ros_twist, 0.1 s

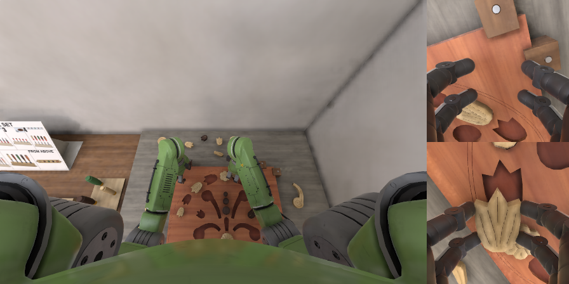R 359 -114 76, -3 -7 -100, -87 49 -1, 41, tips 19 -28 146, 18 29 146, -18 26 146, -18 -26 146. L 358 147 82, 0 0 -100, 94 -34 0, 46, tips 18 31 147, 18 -31 146, -18 -30 146, -18 31 146. Base. Head 0 60. Camera 97 0 843, 50 0 -87, 0 -100 0

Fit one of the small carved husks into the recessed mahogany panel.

right_twist: {linear: {x: -0.048, y: -0.055, z: -0.008}, angular: {x: -0.02, y: 0.05, z: 0.28}}
right_gripper: {position: 0.026}
right_thumb: {thumb_x: 0.000, thumb_y: 0.000, thumb_z: 0.000}
right_index: {index_x: 0.000, index_y: 0.000, index_z: 0.000}
right_middle: {middle_x: 0.000, middle_y: 0.000, middle_z: 0.000}
right_ring: {ring_x: 0.000, ring_y: 0.000, ring_z: 0.000}
left_twist: {linear: {x: 0.277, y: -0.012, z: -0.006}, angular: {x: 0.00, y: 0.00, z: 0.00}}
left_gripper: {position: 0.047}
left_thumb: {thumb_x: 0.000, thumb_y: 0.000, thumb_z: 0.000}
left_index: {index_x: 0.000, index_y: 0.000, index_z: 0.000}
left_middle: {middle_x: 0.000, middle_y: 0.000, middle_z: 0.000}
left_ring: {ring_x: 0.000, ring_y: 0.000, ring_z: 0.000}
cmd_vel: {linear: {x: 0.000, y: 0.000}, angular: {z: 0.00}}
head: {pan: 0.00, tilt: 0.00}
